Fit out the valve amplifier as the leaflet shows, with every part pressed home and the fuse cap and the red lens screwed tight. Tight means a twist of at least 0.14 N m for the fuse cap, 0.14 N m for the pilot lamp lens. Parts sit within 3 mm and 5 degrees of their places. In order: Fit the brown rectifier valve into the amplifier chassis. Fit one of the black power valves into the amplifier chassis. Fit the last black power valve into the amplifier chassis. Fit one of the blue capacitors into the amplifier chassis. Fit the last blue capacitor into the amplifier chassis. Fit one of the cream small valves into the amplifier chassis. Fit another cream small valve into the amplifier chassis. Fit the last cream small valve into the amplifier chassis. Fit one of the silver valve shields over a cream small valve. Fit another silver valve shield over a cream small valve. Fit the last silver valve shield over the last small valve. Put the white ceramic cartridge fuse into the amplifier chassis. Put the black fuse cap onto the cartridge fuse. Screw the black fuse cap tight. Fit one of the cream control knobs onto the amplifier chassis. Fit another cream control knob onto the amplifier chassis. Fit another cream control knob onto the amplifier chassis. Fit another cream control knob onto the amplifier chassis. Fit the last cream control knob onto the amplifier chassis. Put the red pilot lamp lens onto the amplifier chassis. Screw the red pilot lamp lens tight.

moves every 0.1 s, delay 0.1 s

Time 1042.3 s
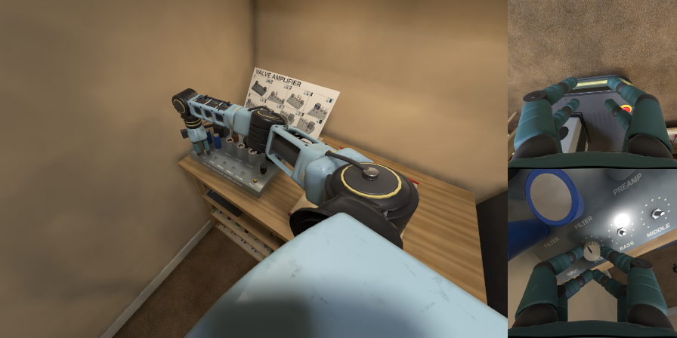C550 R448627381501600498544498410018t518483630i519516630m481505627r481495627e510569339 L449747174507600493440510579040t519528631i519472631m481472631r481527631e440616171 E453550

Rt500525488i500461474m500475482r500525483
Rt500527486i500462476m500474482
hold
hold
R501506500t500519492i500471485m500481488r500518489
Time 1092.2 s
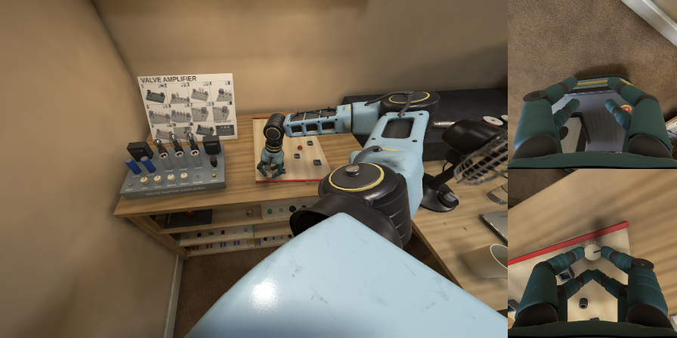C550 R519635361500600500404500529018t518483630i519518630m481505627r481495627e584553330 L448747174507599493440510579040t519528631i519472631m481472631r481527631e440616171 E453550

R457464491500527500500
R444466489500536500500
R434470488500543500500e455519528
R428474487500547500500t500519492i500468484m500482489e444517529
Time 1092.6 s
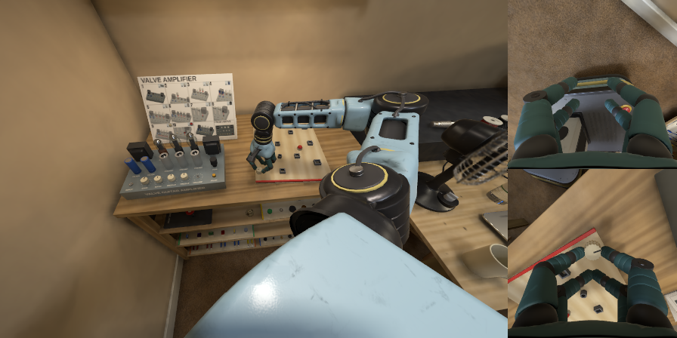C550 R505624358500600500418500557018t518484630i519518631m481505627r481495627e574558337 L448747174507600493440510579040t519528631i519472631m481472631r481527631e440616171 E453550

R425479486500548500500
R424483485500549500500
R426487485501548501500
R430491485501546501500
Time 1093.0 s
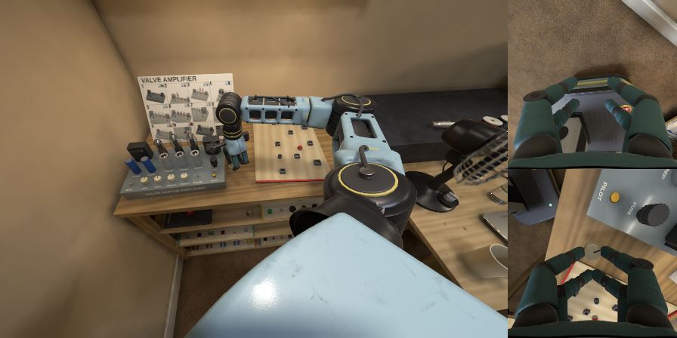C550 R480617354501600499460501592018t518483630i519518631m481505627r481495627e553563345 L449747174507599493440510579040t519528631i519472631m481472631r481527631e440616171 E453550

R439495487501541501500
R448499488501535501500
R459503491501527501500
R469507493501521501500
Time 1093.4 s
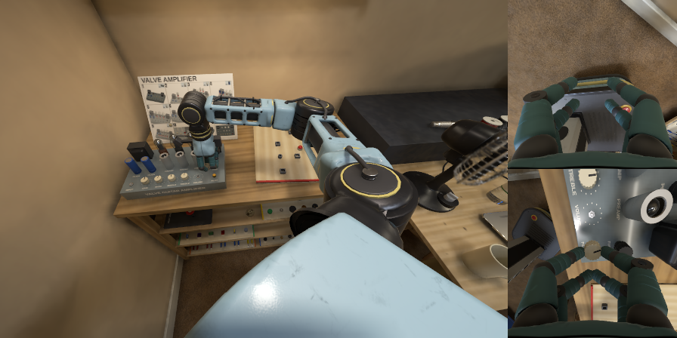C550 R460616350501600500505500600018t518483630i519518631m481505627r481495627e534566345 L449747174507599493440510579040t519528631i519472631m481472631r481527631e440616171 E453550

R480511496500514501500e482504497
R490515498e491504498
R496516499e497504499
R500515499501501501500
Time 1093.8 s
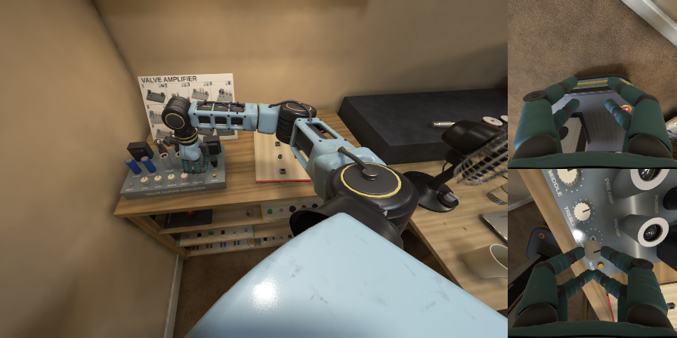C550 R453619349501600499520500598018t518483630i519518631m481505627r481495627e529568344 L449747174507599493440510579040t519528631i519472631m481472631r481527631e440616171 E453550

R501510499
R501505499
hold
hold
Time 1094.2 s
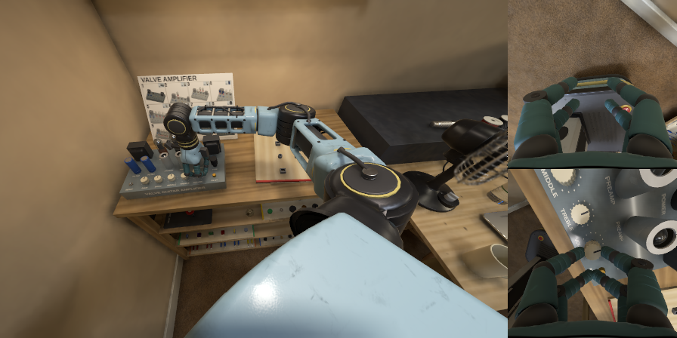C550 R453622349500600500521500598018t518483630i519518631m481505627r481495627e530568344 L449746174507599493440510579040t519528631i519472631m481472631r481527631e440616170 E453550

hold
R501500500t500522490i500464479m500478486r500521486
R501501500501499500500t500524489i500462477m500476484r500524484
R501503500503499500500t500524488i500461476m500475483r500525483
R501505499
R501506499i500461475
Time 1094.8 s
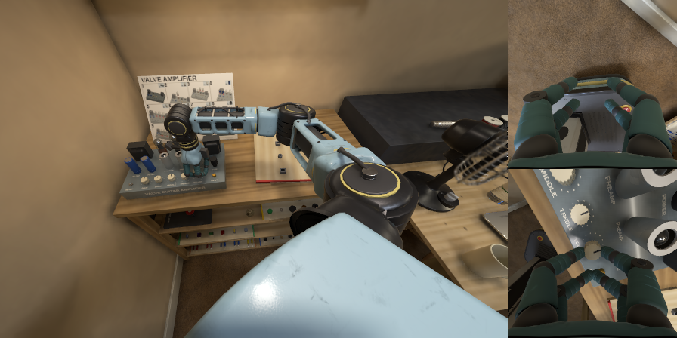C550 R453623349500600502520498598018t518484630i519518631m481505627r481495627e530568344 L449746174507599493440510579040t519528631i519472631m481472631r481527631e440616170 E453550

R501507499
R501507500
R501507500
R501507499
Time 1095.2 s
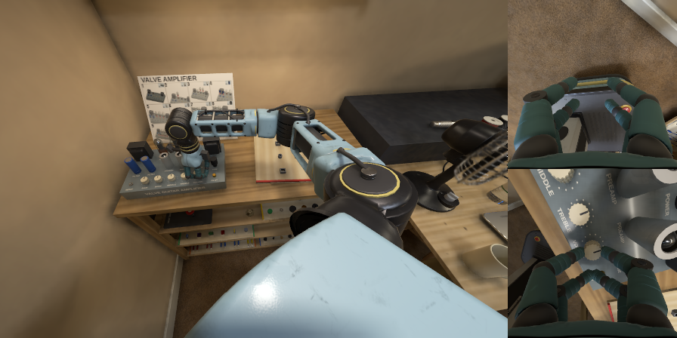C550 R453626349500600503520497598018t518484630i519518631m481505627r481495627e530569344 L449746174507599493440510579040t519528631i519472631m481472631r481527631e440616170 E453550

R501507499
R501507499
R501508499
R501510499
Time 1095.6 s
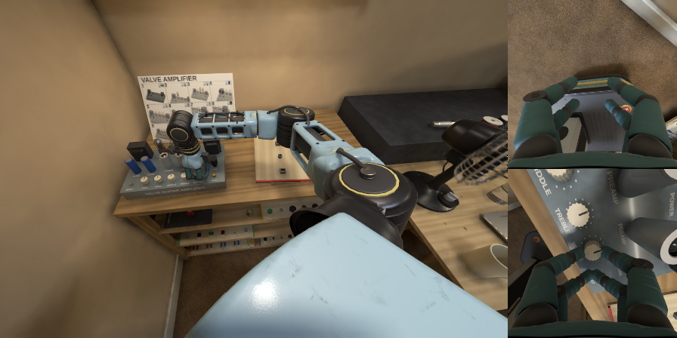C550 R453627349500600503520497598018t518484629i519518631m481505627r481495627e530570344 L449746174507600493440510579040t519528631i519472631m481472631r481527631e440616170 E453550

R501510499
hold
Ri500461476
hold
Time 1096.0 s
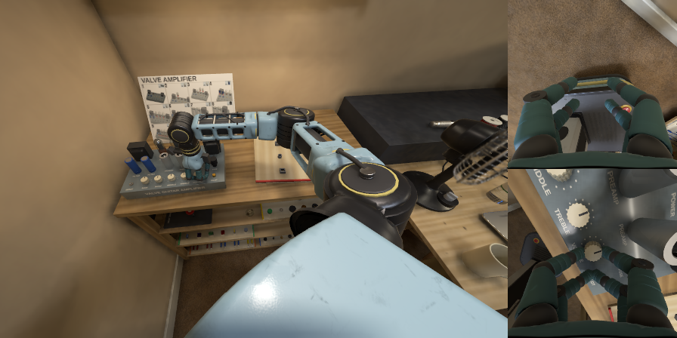C550 R453628349499600504520497598018t518485629i519518631m481505627r481495627e529570345 L448746174507600493440510579040t519528631i519472631m481472631r481527631e440616171 E453550

hold
R501506500t500517493i500471486m500482489r500518489
R501504500t500505498i500491497m500494497r500506497
R501501500t500499500i500501500m500501500r500499500
R501500500t500496500i500503500m500503500r500497500
R501499500t500494501i500505500m500506501r500493501
Rt500492501i500506500m500512502r500487502
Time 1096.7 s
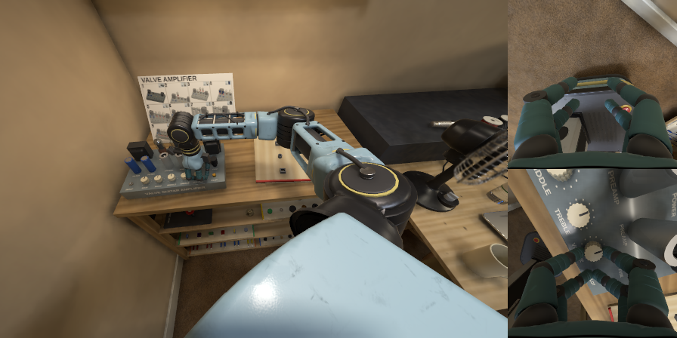C550 R453628349500600503520497598024t518481629i519521631m481508627r481492627e530570344 L449746174507599493440510579040t519528631i519472631m481472631r481527631e440616170 E453550

Rt500493502i500503500m500514503r500486503
Rt500497501m500512503r500489503
Rm500508502r500493502
Rr500496501
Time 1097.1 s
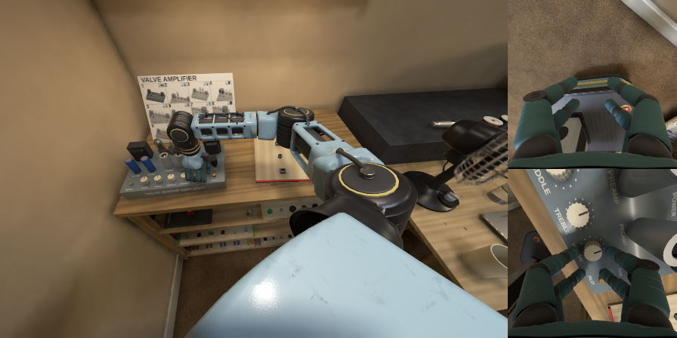C550 R453627349500600503520497598034t518475631i519525631m481521630r481479630e530570344 L449746174507600493440510579040t519528631i519472631m481472631r481527631e440616170 E453550

R501494499t500499500i500501500m500504500r500496500
R501483499m500503500r500497500
R504474501
R509471503
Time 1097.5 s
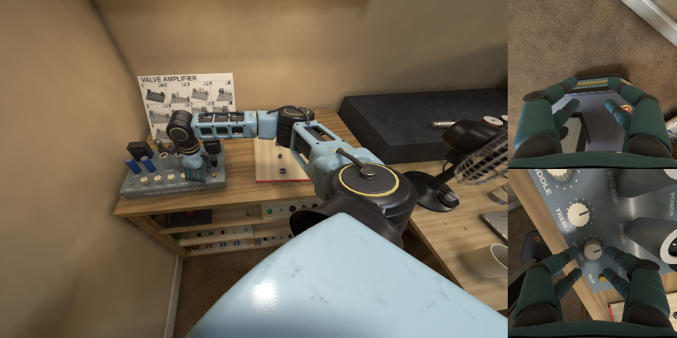C550 R453625349500600503520497598035t518474631i519526631m481525631r481475631e530569344 L449746174507599493440510579040t519528631i519472631m481472631r481527631e440616170 E453550

R519474508500502500500
R532477514500504500500
R547481521499506500500e543488503
R560484527499507500500e554484501
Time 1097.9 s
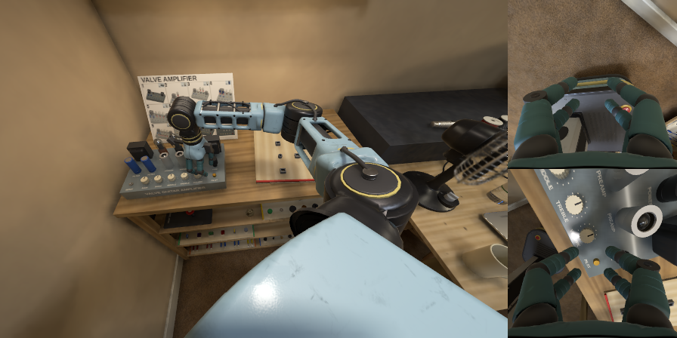C550 R460616352500600503523497597036t518474631i519526631m481525631r481475631e539566346 L449746174507599493440510579040t519528631i519472631m481472631r481527631e440616170 E453550

R569488531499508500500
R574491533499509500500
R575494533499509500500
R576496533499509499500
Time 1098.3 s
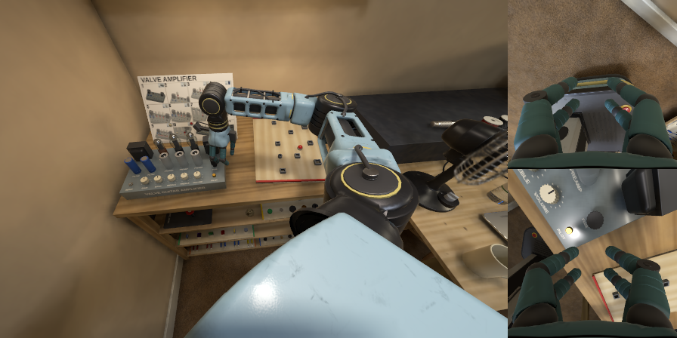C550 R481612362499600502531498595036t518474631i519526631m481525631r481475631e559560343 L449746174507600493440510579040t519528631i519472631m481472631r481527631e440616170 E453550

R576498533499509499500
R576500534500509499500
R576502533500509499500
R575504533500509499500
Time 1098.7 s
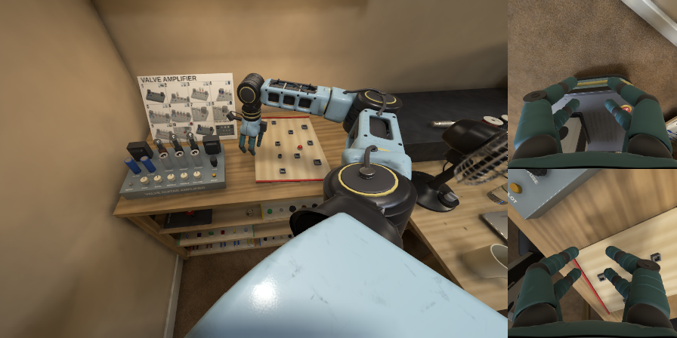C550 R506612374499600501541499591036t518474631i519526631m481525631r481475631e576555336 L448746174507600493440510579040t519528631i519472631m481472631r481527631e440616170 E453550

R575506533500509499500
R575507533500509499500
R574510532500509499500
R571512531500509500500
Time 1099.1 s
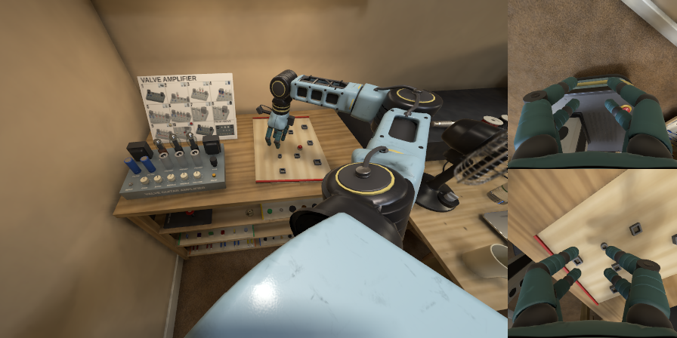C550 R531614385500600500550500587036t518474631i519526631m481525631r481475631e585551329 L448746174507600493440510579040t519528631i519472631m481472631r481527631e440616170 E453550

R566515528500508500500
R559517525500507499500
R548519521500506499500
R538521516501505499500
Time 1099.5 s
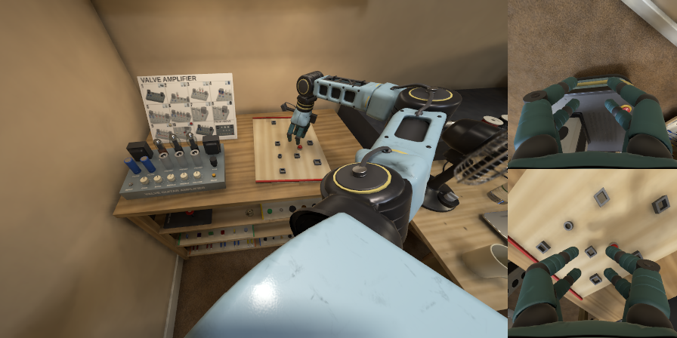C550 R552620395499600499558501582036t518474631i519526631m481526631r481475631e586550328 L448746174507600493440510579040t519528631i519472631m481472631r481527631e439616170 E453550

R526522511
R516524506501502499500
R507523503
R503521501
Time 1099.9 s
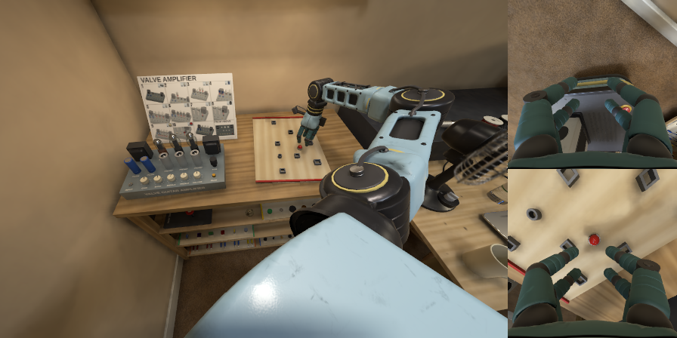C550 R561627398500600500561501579036t518474631i519526631m481526631r481475631e585552329 L448746174507600493440510579040t519528631i519472631m481472631r481527631e439616170 E453550

R500515499
hold
R500503498
hold
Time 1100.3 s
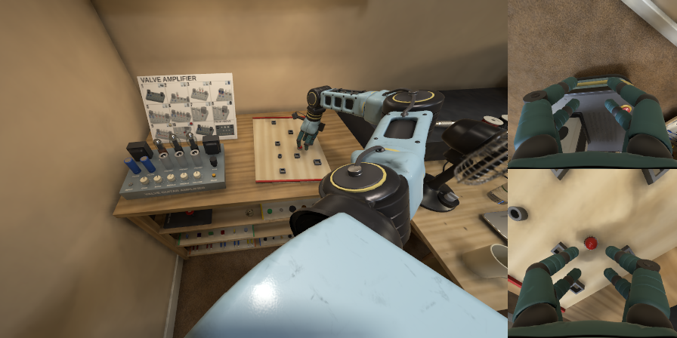C550 R561632399500600500561500579036t518474631i519526631m481526631r481475631e584553330 L448746174507599493440510579040t519528631i519472631m481472631r481527631e440616170 E453550

R500499499
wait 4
R499498499
hold
hold
hold
R498504498
